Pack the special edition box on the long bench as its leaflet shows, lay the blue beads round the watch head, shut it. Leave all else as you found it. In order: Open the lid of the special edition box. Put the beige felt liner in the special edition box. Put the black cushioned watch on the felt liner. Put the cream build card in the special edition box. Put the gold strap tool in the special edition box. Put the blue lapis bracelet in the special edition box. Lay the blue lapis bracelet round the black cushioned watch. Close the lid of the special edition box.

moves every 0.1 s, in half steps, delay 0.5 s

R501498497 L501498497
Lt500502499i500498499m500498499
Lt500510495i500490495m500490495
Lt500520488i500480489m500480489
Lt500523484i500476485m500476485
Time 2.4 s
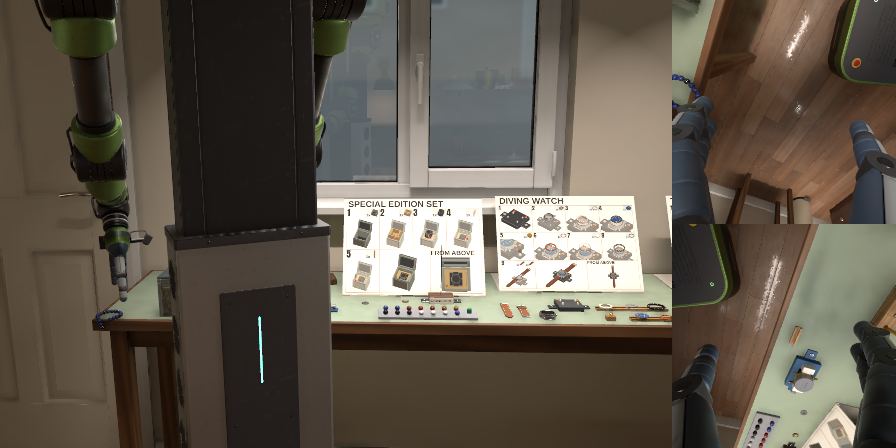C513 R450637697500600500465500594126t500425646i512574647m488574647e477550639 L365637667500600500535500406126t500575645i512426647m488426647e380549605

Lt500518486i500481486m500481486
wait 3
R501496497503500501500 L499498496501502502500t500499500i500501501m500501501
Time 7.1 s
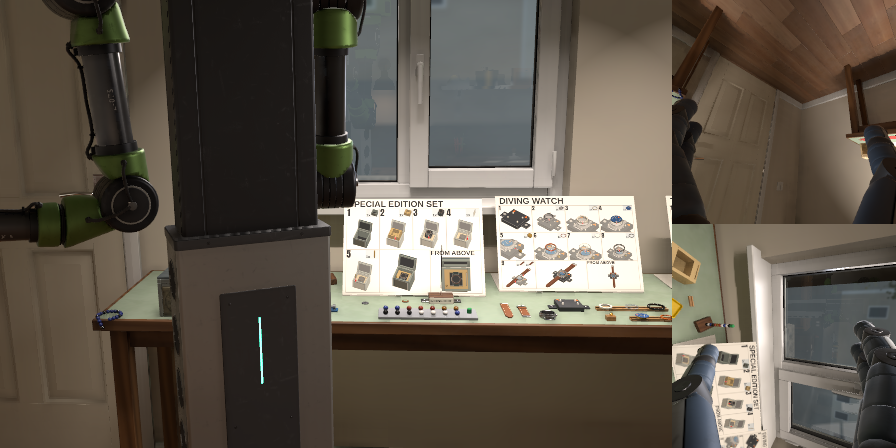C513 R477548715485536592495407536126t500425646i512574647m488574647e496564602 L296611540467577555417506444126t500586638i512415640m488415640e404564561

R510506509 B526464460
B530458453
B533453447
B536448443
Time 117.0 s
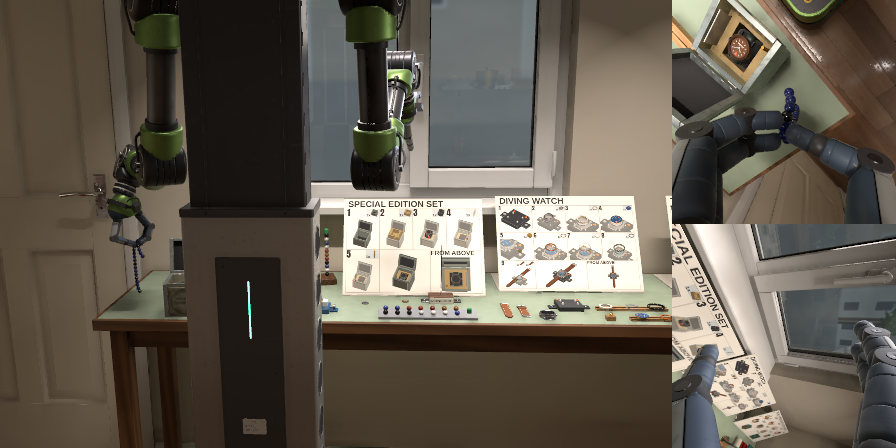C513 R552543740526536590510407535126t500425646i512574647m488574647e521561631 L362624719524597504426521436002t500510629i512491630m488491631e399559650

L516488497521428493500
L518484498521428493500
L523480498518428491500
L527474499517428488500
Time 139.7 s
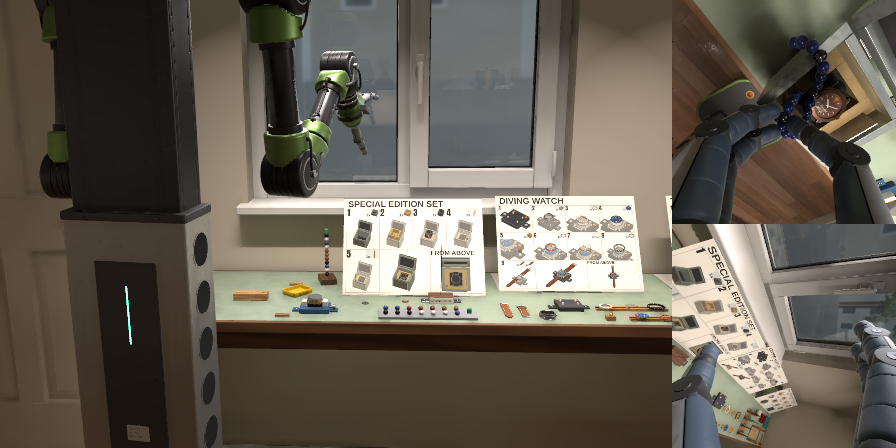C513 R520543721538536585515407533126t500425646i512574647m488574647e475561618 L388644710500600500571501570004t500510645i512488646m488490646e360560617

L499484498
Li500501500
hold
Lt500498500m500503499
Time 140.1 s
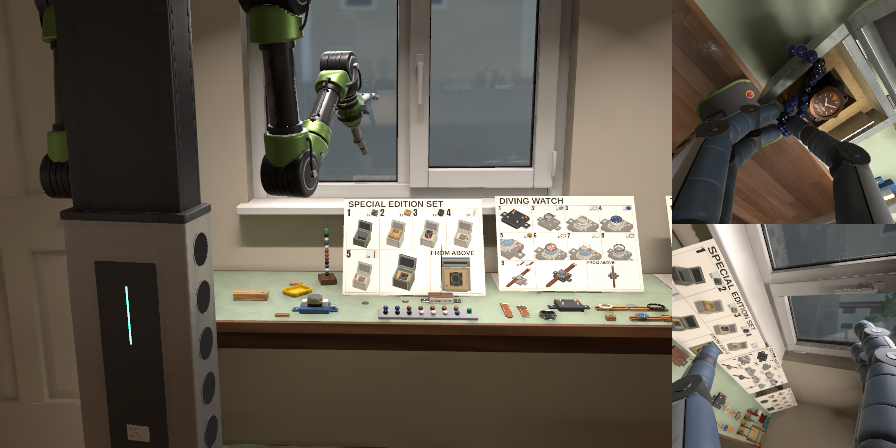C513 R520543721538536585515407533126t500425646i512574647m488574647e475561618 L388643710500600500571501570004t500510645i512488646m488490647e360560617

Li500501500
hold
hold
hold
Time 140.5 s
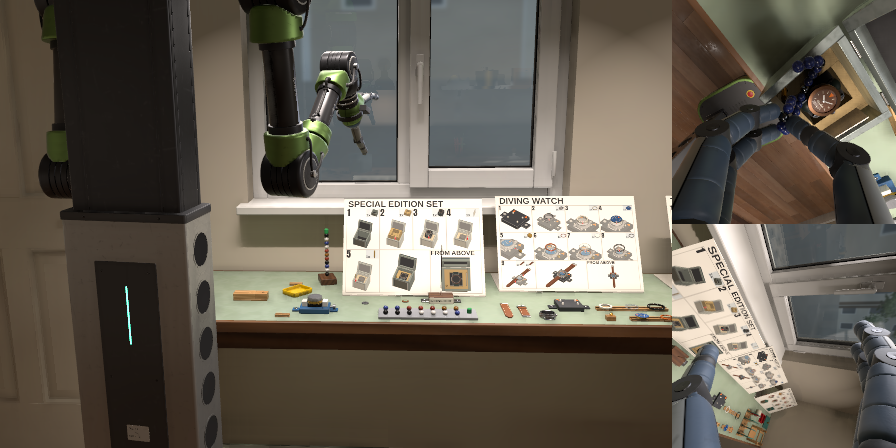C513 R520543721538536585515407533126t500425646i512574647m488574647e475561618 L388641710500600500571501570004t500510645i512488646m488490647e360560616

L499494498500504500500
L500488500501510502500
L501480502499518503500
L501474504499526503500
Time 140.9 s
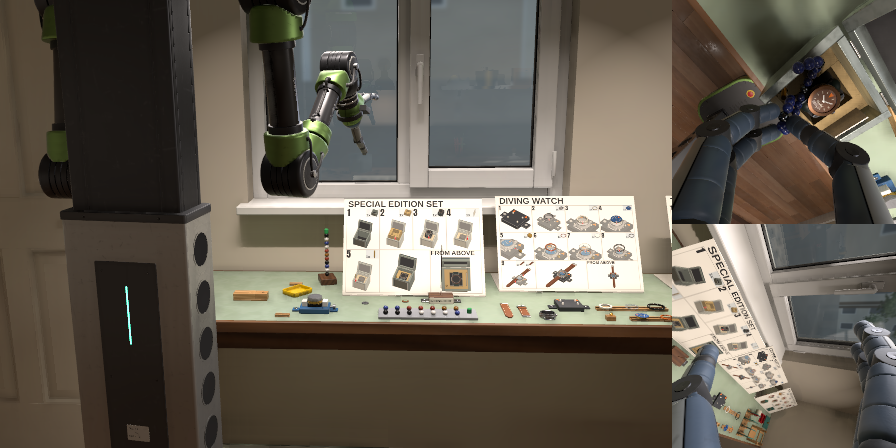C513 R520543721538536585515407533126t500425646i512574647m488574647e475561618 L388641710500600500571501570005t500511646i512488646m488490647e360560616

L502466506498538505500
L505460507498546507500
L503454509498554507500
L503452508499558509500
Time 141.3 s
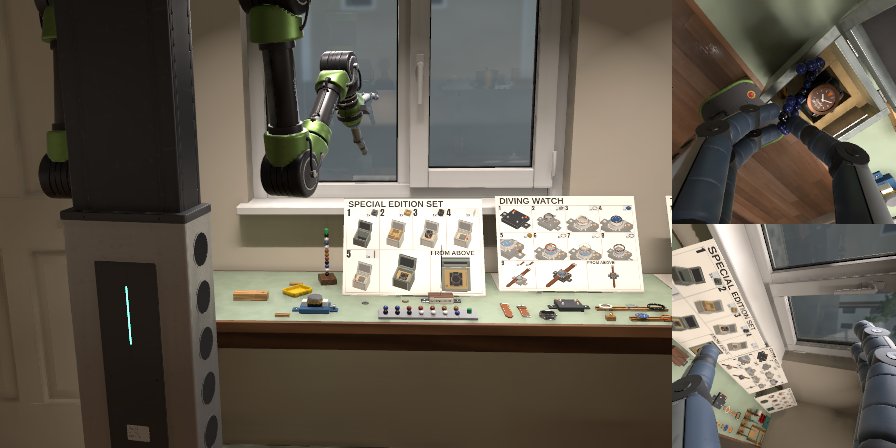C513 R520543721538536585515407533126t500425646i512574647m488574647e475561618 L388640710499600500573501568005t500511646i512488646m488490647e360560616

L501454508501562508500
L501456510503562508500
L501460508505562507500
L501462508507562508500
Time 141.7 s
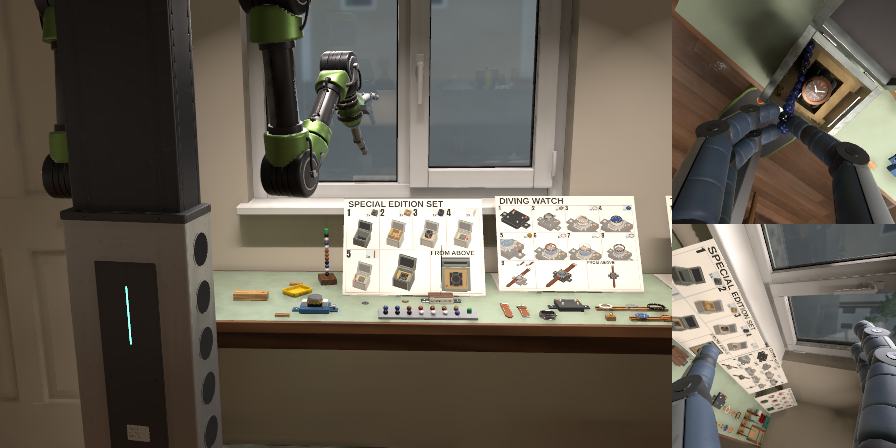C513 R520543721538536585515407533126t500425646i512574647m488574647e475561618 L388635711496600499584503554005t500511646i512488646m488490647e360560618

L501462508509562507500
L501462508508562506500
L501464508508562506500
L501466508510562503500
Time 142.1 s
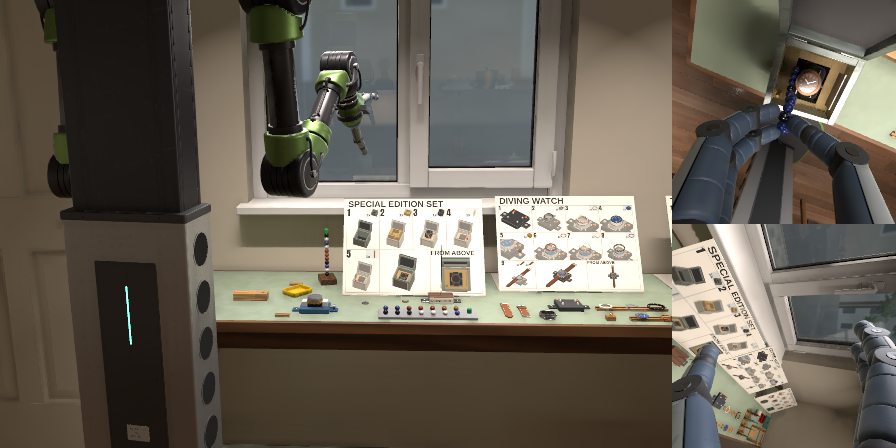C513 R520543721538536585515407533126t500425646i512574647m488574647e475561618 L389627713492600502597508522005t500511646i512488646m488490647e361561623

L503466508510562503500
L503468508509558501500
L502470506509554501500
L502474506509548501500
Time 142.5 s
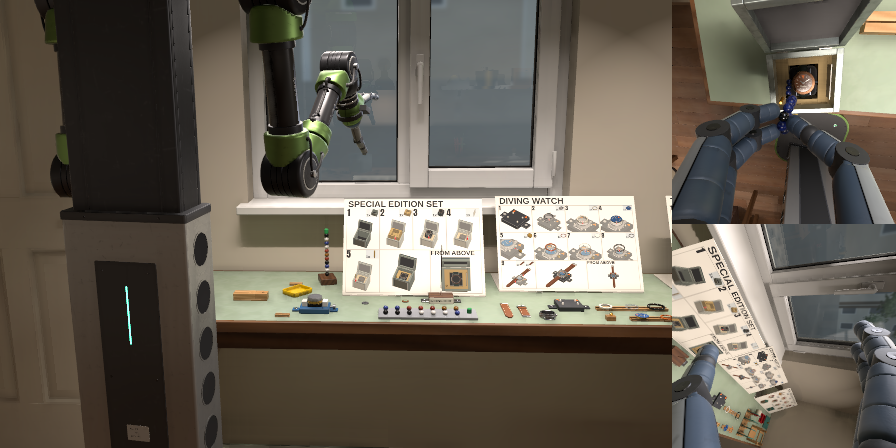C513 R520543721538536585515407533126t500425646i512574647m488574647e475561618 L389620715490599511598512483005t500511646i512488646m488490647e362561626

L501478504506538500500
L501482504506530500500
L501486502504520501500
L500490500503514501500
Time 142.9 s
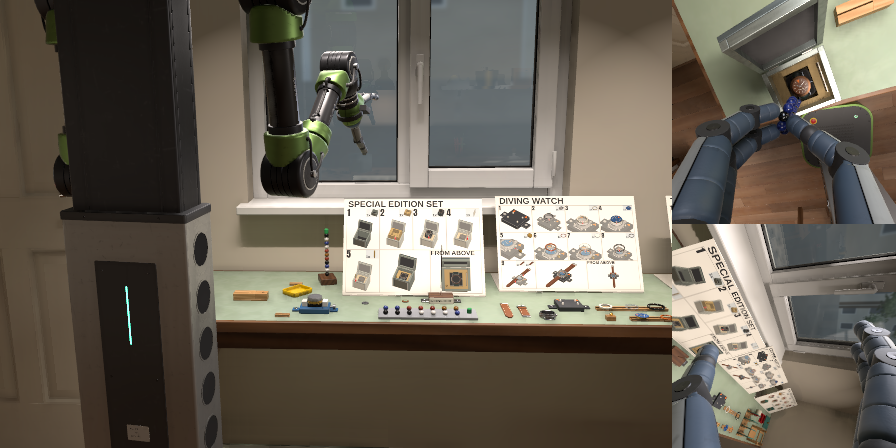C513 R520543721538536585515407533126t500425646i512574647m488574647e475561618 L390615717494598520586515451005t500511646i512488646m488490647e362561629

hold
hold
hold
hold
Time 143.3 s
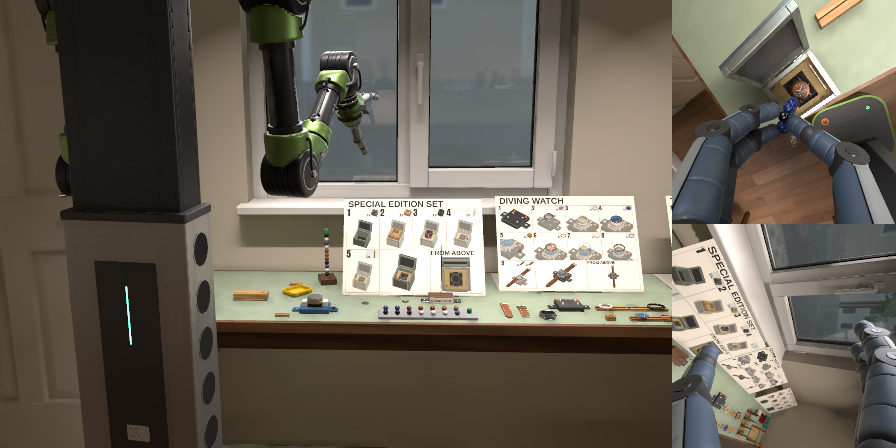C513 R520543721538536585515407533126t500425646i512574647m488574647e475561618 L390612718499597525573518434005t500511646i512488646m488490647e362561630

L502502493503512503500
L504506488507528508500
L506510481510542511500
L507512478513548512500
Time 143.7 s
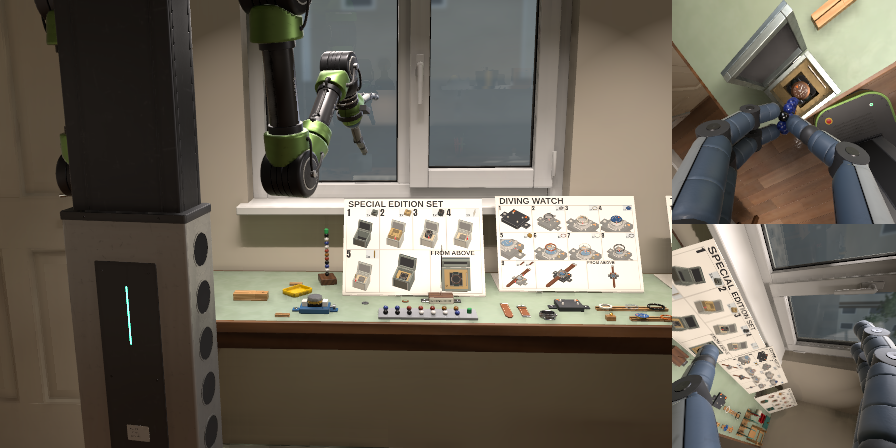C513 R520543721538536585515407533126t500425646i512574647m488574647e475561618 L390611718499597526570519431005t500511646i512488646m488490647e362561631

L505516479510542511500
L505520483510534509500
L501526491506522506500
L499528496504516505500
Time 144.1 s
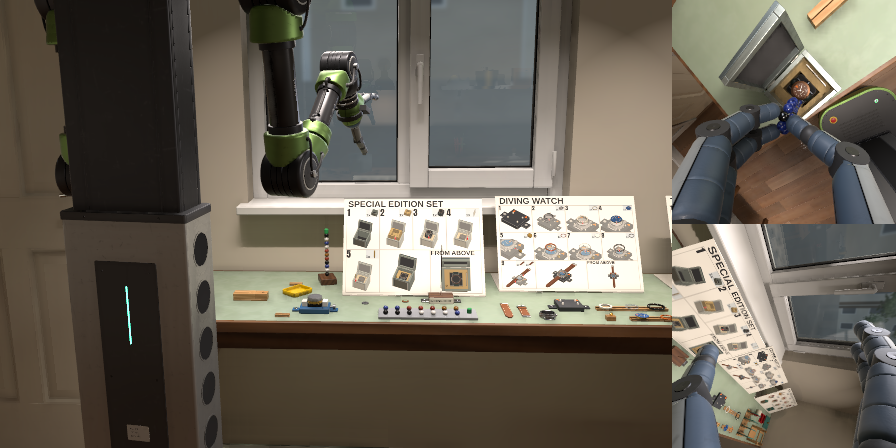C513 R520543721538536585515407533126t500425646i512574647m488574647e475561618 L391611717499596527565521427005t500511646i512488646m488490647e362561630

L495528504505524509500
L491526510509538514500
L490530519512560523500
L490534525513574530500
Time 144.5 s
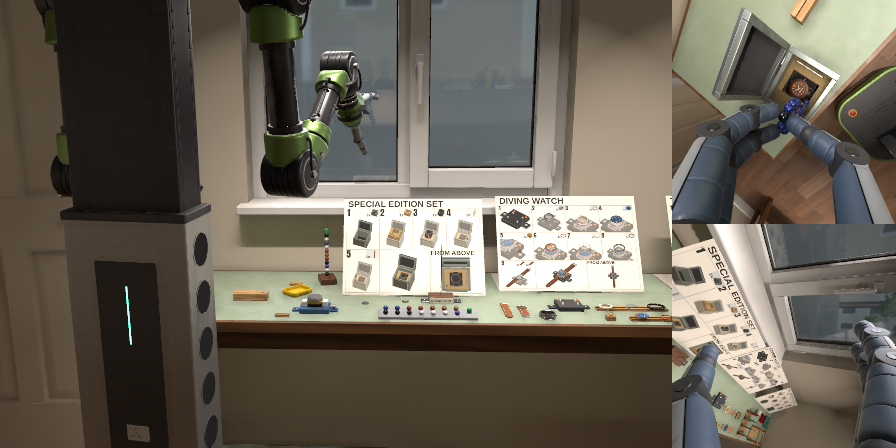C513 R520543721538536585515407533126t500425646i512574647m488574647e475561618 L392614714501594534542530415005t500511646i512488646m488490647e361561627

L495538527508584535500
L500538530501586538500t500496498m500504499
L508536529494588538500
L515534524487590536500t500495498i500502499
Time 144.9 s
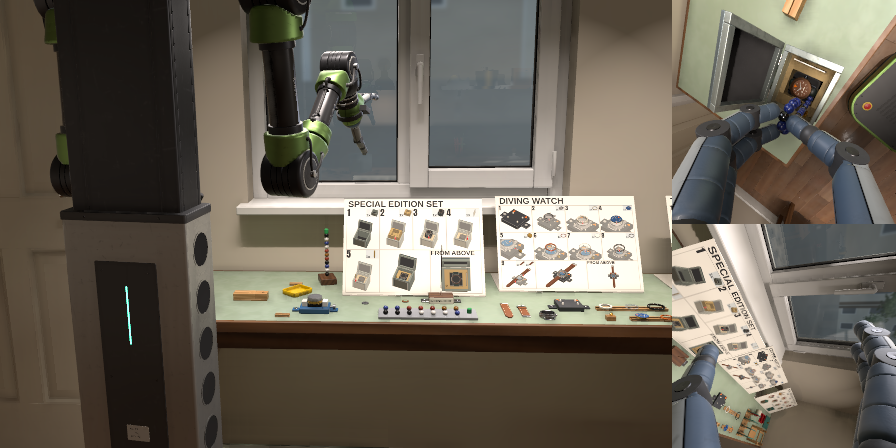C513 R520543721538536585515407533126t500425646i512574647m488574647e475561618 L391619715501593537526536410005t500511646i512488646m488490647e361561627

L522534520481592536500m500505498
L527534516478592535500t500496499
L529534509480592528500
L529532503481594517500
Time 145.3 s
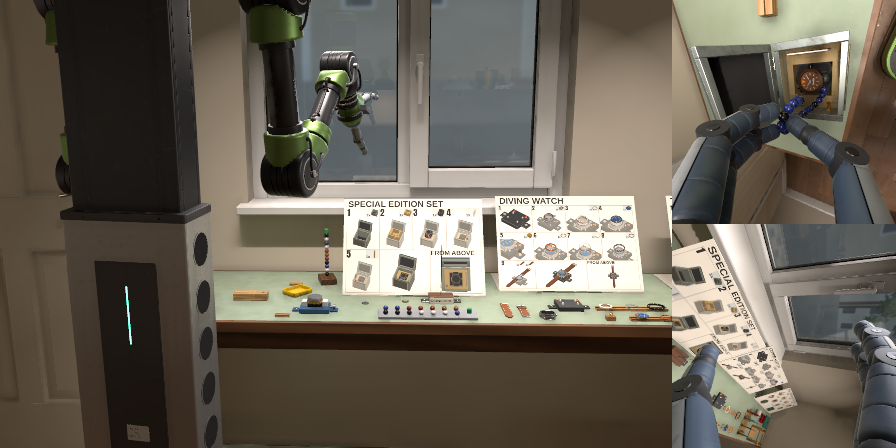C513 R520543721538536585515407533126t500425646i512574647m488574647e475561618 L390626720502592540475540412004t500510645i512488646m488490647e362561632

L528532496473590501500t500497499i500501500m500504498
L525530493459586487500
L524526489449582486500
L521522486444580490500
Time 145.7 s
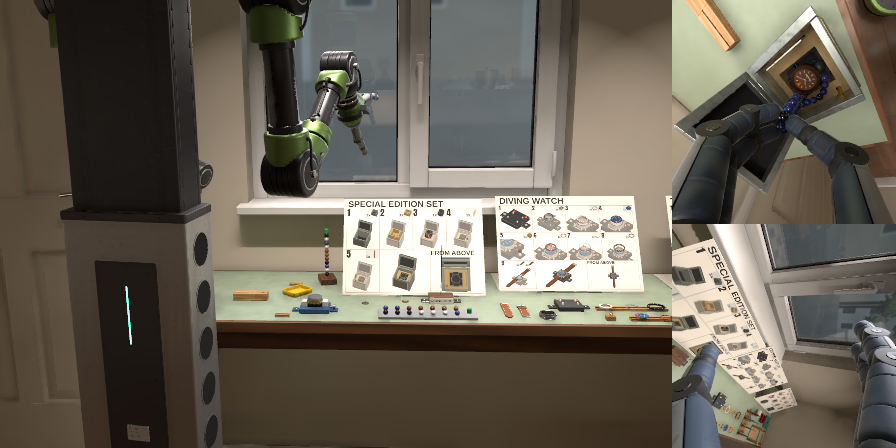C513 R520543721538536585515407533126t500425646i512574647m488574647e475561618 L394632724502595530427522435004t500510645i512488646m488490647e367561641

L515518482448582502500
L509516478453586510500i500502499
L505514473460588518500t500496498m500505498
L501512474466586523500
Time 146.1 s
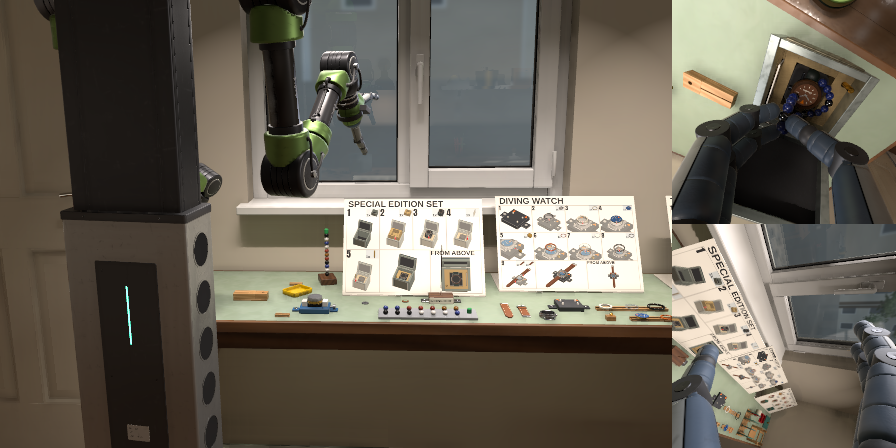C513 R520543720538536585515407533126t500425646i512574647m488574647e475561618 L399638723512599509404514477004t500510645i512487647m488490646e370560647

L498510475472578523500
L495508480478566521500
L495508485485548518500t500497499m500504499
L497504492491532512500t500498499i500501500m500503499
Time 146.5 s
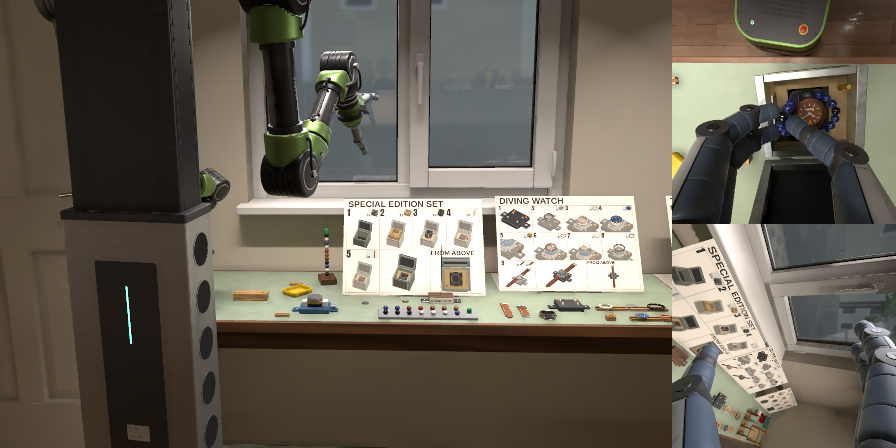C513 R520543721538536585515407533126t500425646i512574647m488574647e475561618 L401641720506596474403512521004t500510645i512488646m488490646e376557657

L500502494496518506500t500499500m500501500
L499500496499508503500t500501500i500499500m500499500
Lt500502500i500498500m500498500
Lt500503500i500496500m500497500
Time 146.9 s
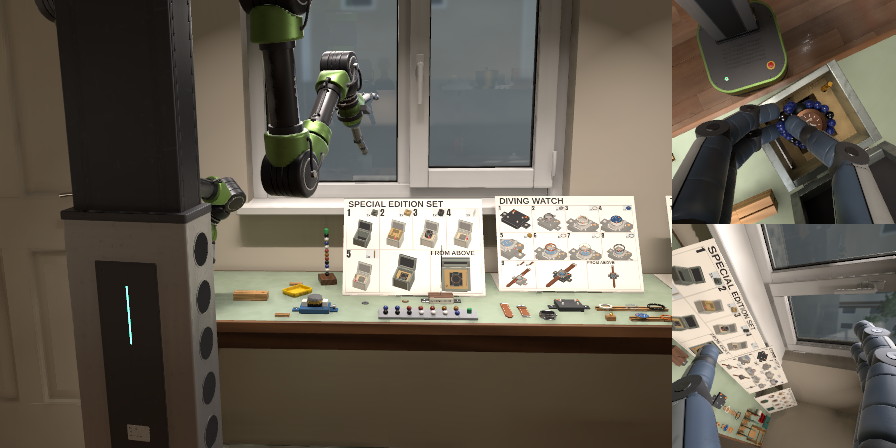C513 R521543721538536585515407533126t500425646i512574647m488574647e475561618 L400643715480590461419507559004t500510645i512488646m488490646e382555661

Lt500504500i500495500m500496500
Lt500506500m500495500
Lt500506500i500498500
hold
